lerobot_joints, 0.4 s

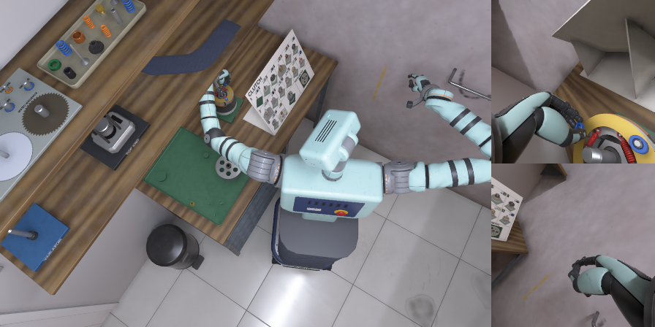R joints 44 109 -26 132 88 -59 71, 440 -317 1163, 26 2 -97, 96 8 26, 0, tips 28 65 80, 24 92 102, 4 34 54. L joints 35 52 7 67 97 -96 -12, 545 482 964, 0 1 -100, -86 51 0, 9, tips 14 -27 105, 20 -48 106, 5 -49 106. Torso joints 288. Base. Camera -359 153 2351, 33 12 -93, 12 -99 -8
{"right_j1.pos": 44.5, "right_j2.pos": 108.8, "right_j3.pos": -26.3, "right_j4.pos": 132.4, "right_j5.pos": 88.0, "right_j6.pos": -59.1, "right_j7.pos": 71.0, "right_grip.pos": 0, "right_thumb_x.pos": 27.5, "right_thumb_y.pos": 65.1, "right_thumb_z.pos": 79.5, "right_index_x.pos": 24.3, "right_index_y.pos": 91.8, "right_index_z.pos": 102.1, "right_middle_x.pos": 4.2, "right_middle_y.pos": 34.1, "right_middle_z.pos": 53.8, "left_j1.pos": 34.9, "left_j2.pos": 52.2, "left_j3.pos": 6.6, "left_j4.pos": 67.0, "left_j5.pos": 97.2, "left_j6.pos": -96.1, "left_j7.pos": -12.1, "left_grip.pos": 11, "left_thumb_x.pos": 13.5, "left_thumb_y.pos": -27.2, "left_thumb_z.pos": 104.7, "left_index_x.pos": 20.4, "left_index_y.pos": -48.0, "left_index_z.pos": 105.9, "left_middle_x.pos": 5.5, "left_middle_y.pos": -49.3, "left_middle_z.pos": 105.6, "t1.pos": 288.0, "forward.pos": 0.0, "left.pos": 0.0, "turn_left.pos": 0.0}

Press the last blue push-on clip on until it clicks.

{"right_j1.pos": 44.5, "right_j2.pos": 108.9, "right_j3.pos": -26.3, "right_j4.pos": 132.4, "right_j5.pos": 88.1, "right_j6.pos": -59.0, "right_j7.pos": 71.0, "right_grip.pos": 0, "right_thumb_x.pos": 27.5, "right_thumb_y.pos": 65.1, "right_thumb_z.pos": 79.4, "right_index_x.pos": 23.8, "right_index_y.pos": 91.4, "right_index_z.pos": 101.8, "right_middle_x.pos": 4.2, "right_middle_y.pos": 34.1, "right_middle_z.pos": 53.7, "left_j1.pos": 35.2, "left_j2.pos": 52.6, "left_j3.pos": 6.6, "left_j4.pos": 67.2, "left_j5.pos": 97.7, "left_j6.pos": -96.6, "left_j7.pos": -11.6, "left_grip.pos": 0, "left_thumb_x.pos": 13.7, "left_thumb_y.pos": -33.5, "left_thumb_z.pos": 102.9, "left_index_x.pos": 19.5, "left_index_y.pos": -44.3, "left_index_z.pos": 104.7, "left_middle_x.pos": 5.3, "left_middle_y.pos": -46.3, "left_middle_z.pos": 104.3, "t1.pos": 287.9, "forward.pos": 0.0, "left.pos": 0.0, "turn_left.pos": 0.0}
